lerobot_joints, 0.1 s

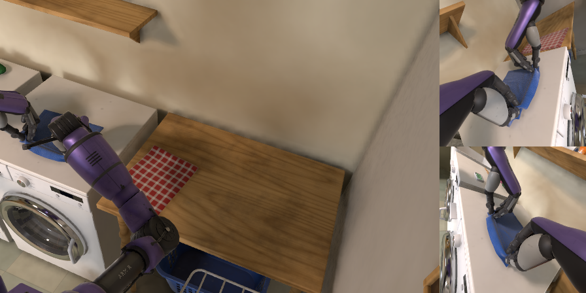R joints 67 8 -60 95 41 -79 29, 772 144 68, 6 6 -100, 74 67 9, 0, tips 27 69 218, 37 94 221, 7 92 219, -22 88 213, -48 92 192. L joints 91 65 -88 109 85 -46 3, 772 359 70, 6 -6 -100, -74 66 -9, 0, tips 28 -73 215, 37 -99 220, 7 -95 218, -22 -92 212, -48 -97 191. Torso joints 376. Camera -43 -713 1222, 68 19 -70, 36 -93 9
{"right_j1.pos": 67.2, "right_j2.pos": 7.7, "right_j3.pos": -59.6, "right_j4.pos": 95.4, "right_j5.pos": 40.5, "right_j6.pos": -78.6, "right_j7.pos": 28.6, "right_grip.pos": 0, "right_thumb_x.pos": 26.5, "right_thumb_y.pos": 68.7, "right_thumb_z.pos": 218.3, "right_index_x.pos": 37.0, "right_index_y.pos": 94.0, "right_index_z.pos": 220.8, "right_middle_x.pos": 6.9, "right_middle_y.pos": 91.6, "right_middle_z.pos": 219.2, "right_ring_x.pos": -21.6, "right_ring_y.pos": 88.5, "right_ring_z.pos": 213.0, "right_little_x.pos": -47.7, "right_little_y.pos": 92.2, "right_little_z.pos": 191.5, "left_j1.pos": 90.7, "left_j2.pos": 65.1, "left_j3.pos": -88.0, "left_j4.pos": 109.2, "left_j5.pos": 85.0, "left_j6.pos": -46.2, "left_j7.pos": 3.5, "left_grip.pos": 0, "left_thumb_x.pos": 27.7, "left_thumb_y.pos": -73.0, "left_thumb_z.pos": 214.9, "left_index_x.pos": 37.3, "left_index_y.pos": -99.5, "left_index_z.pos": 219.7, "left_middle_x.pos": 7.3, "left_middle_y.pos": -94.9, "left_middle_z.pos": 217.9, "left_ring_x.pos": -21.5, "left_ring_y.pos": -92.3, "left_ring_z.pos": 212.4, "left_little_x.pos": -48.4, "left_little_y.pos": -96.6, "left_little_z.pos": 191.3, "t1.pos": 376.0}

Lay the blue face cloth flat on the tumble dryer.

{"right_j1.pos": 67.3, "right_j2.pos": 7.7, "right_j3.pos": -59.6, "right_j4.pos": 95.4, "right_j5.pos": 40.6, "right_j6.pos": -78.7, "right_j7.pos": 28.6, "right_grip.pos": 6, "right_thumb_x.pos": 27.0, "right_thumb_y.pos": 59.7, "right_thumb_z.pos": 216.3, "right_index_x.pos": 37.1, "right_index_y.pos": 105.1, "right_index_z.pos": 219.3, "right_middle_x.pos": 6.8, "right_middle_y.pos": 106.7, "right_middle_z.pos": 218.6, "right_ring_x.pos": -21.7, "right_ring_y.pos": 102.4, "right_ring_z.pos": 212.4, "right_little_x.pos": -50.3, "right_little_y.pos": 110.0, "right_little_z.pos": 192.0, "left_j1.pos": 90.7, "left_j2.pos": 65.1, "left_j3.pos": -88.0, "left_j4.pos": 109.2, "left_j5.pos": 85.0, "left_j6.pos": -46.3, "left_j7.pos": 3.5, "left_grip.pos": 8, "left_thumb_x.pos": 26.7, "left_thumb_y.pos": -59.0, "left_thumb_z.pos": 216.9, "left_index_x.pos": 36.3, "left_index_y.pos": -107.5, "left_index_z.pos": 219.2, "left_middle_x.pos": 7.3, "left_middle_y.pos": -107.9, "left_middle_z.pos": 218.9, "left_ring_x.pos": -22.1, "left_ring_y.pos": -106.1, "left_ring_z.pos": 213.0, "left_little_x.pos": -48.3, "left_little_y.pos": -111.8, "left_little_z.pos": 191.2, "t1.pos": 376.0}
